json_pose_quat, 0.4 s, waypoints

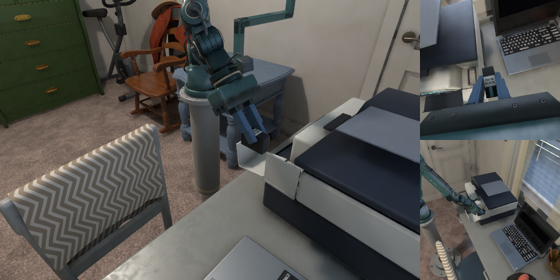R 403 -219 248, 64 -1 -77, -2 -100 0, 23. Camera 682 -617 566, -60 56 -57, 70 71 -3
{"arm": {"position": [0.403, -0.219, 0.248], "rotation": [0.002, 0.940, -0.008, 0.342], "gripper": 0.023}}

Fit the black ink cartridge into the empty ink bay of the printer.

{"arm": {"position": [0.433, -0.143, 0.224], "rotation": [0.009, 0.940, -0.024, 0.341], "gripper": 0.000}}
